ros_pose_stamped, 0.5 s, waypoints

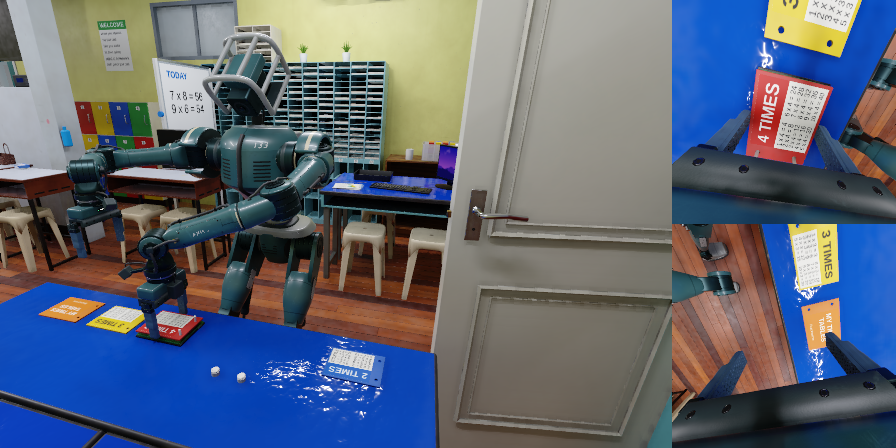R 427 -288 161, 0 0 -100, 100 5 0, 110. L 510 -4 28, 0 0 -100, -100 -4 0, 89. Base. Camera 1062 596 540, -90 -28 -33, -30 95 1
right_pose: {position: {x: 0.4274, y: -0.2879, z: 0.1609}, orientation: {x: -0.691, y: -0.723, z: 0.001, w: 0.001}}
right_gripper: {position: 0.1100}
left_pose: {position: {x: 0.5102, y: -0.0040, z: 0.0282}, orientation: {x: 0.722, y: -0.692, z: 0.000, w: 0.000}}
left_gripper: {position: 0.0892}
base: {forward: 0.0000, left: 0.0000, turn_left: 0.000}

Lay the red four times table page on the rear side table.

left_pose: {position: {x: 0.5103, y: -0.0046, z: 0.0402}, orientation: {x: 0.722, y: -0.692, z: 0.000, w: 0.000}}
left_gripper: {position: 0.0845}
